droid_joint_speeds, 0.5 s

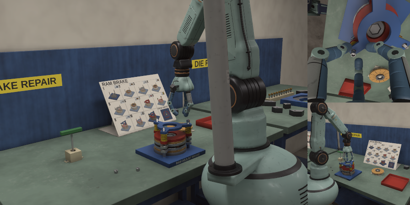R joints 17 -2 138 3 40 -4, 280 -83 182, 0 1 -100, 96 -27 -1, 31, tips 0 -24 147, 21 12 147, -20 12 146. Torso joints 307. Base. Camera -452 895 491, 66 -72 -21, -74 -67 -3

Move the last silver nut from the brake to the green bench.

[0.17, 0.19, 0.04, 0.05, -0.22, 0.53, 0.78, 0.000, 0.000, 0.000, 0.000, 0.000, 0.000, 0.000, 0.000, 0.000, 0.000, 0.000, 0.000, 0.000]
